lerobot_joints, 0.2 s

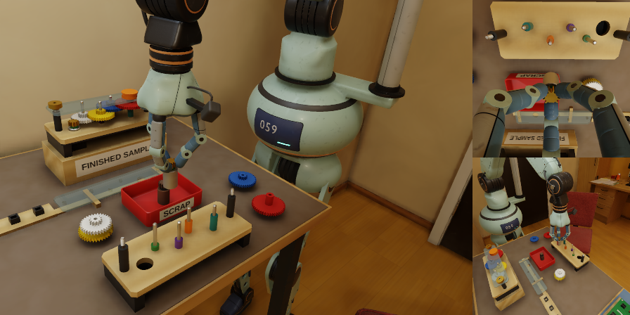R joints -6 35 91 -1 49 46, 534 60 157, -1 -1 -100, 78 -63 0, 11, tips 0 -13 146, 12 7 146, -12 7 146. Torso joints 305. Base. Camera 902 434 452, -73 -49 -48, -60 80 10
{"j1.pos": -6.5, "j2.pos": 35.0, "j3.pos": 91.4, "j4.pos": -1.2, "j5.pos": 48.5, "j6.pos": 46.2, "grip.pos": 8, "thumb_x.pos": 0.0, "thumb_y.pos": -13.2, "thumb_z.pos": 145.9, "index_x.pos": 11.7, "index_y.pos": 6.6, "index_z.pos": 146.1, "middle_x.pos": -11.6, "middle_y.pos": 6.7, "middle_z.pos": 146.4, "t1.pos": 304.5, "forward.pos": 0.0, "left.pos": 0.0, "turn_left.pos": 0.0}

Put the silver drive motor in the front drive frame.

{"j1.pos": -8.3, "j2.pos": 40.8, "j3.pos": 78.5, "j4.pos": -1.2, "j5.pos": 55.2, "j6.pos": 47.9, "grip.pos": 0, "thumb_x.pos": 0.0, "thumb_y.pos": 1.2, "thumb_z.pos": 138.4, "index_x.pos": -6.3, "index_y.pos": -4.2, "index_z.pos": 134.2, "middle_x.pos": 8.2, "middle_y.pos": -5.2, "middle_z.pos": 133.4, "t1.pos": 304.5, "forward.pos": 0.0, "left.pos": 0.1, "turn_left.pos": 0.0}
